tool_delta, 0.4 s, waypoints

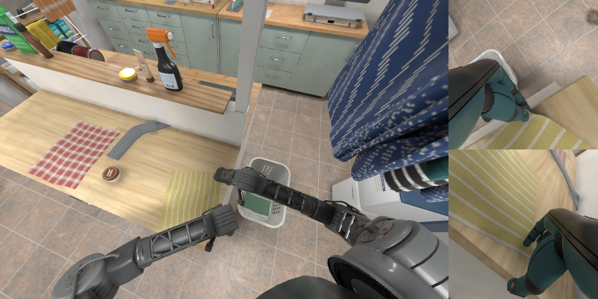R 5 706 236, 14 96 26, -95 5 32, 38, tips 15 12 124, 15 87 125, 6 44 74, -10 40 66. L -38 708 36, -58 79 20, -75 -61 26, 0, tips 10 -44 125, 17 -51 125, 6 -45 63, -11 -43 56. Base. Camera 722, 0 87 50, 100 0 0

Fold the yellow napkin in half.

R501485517471500510473t501518498i501477498m500500496r500500496 L500499500t506481493i503520491m500500501r500500500 B500500500
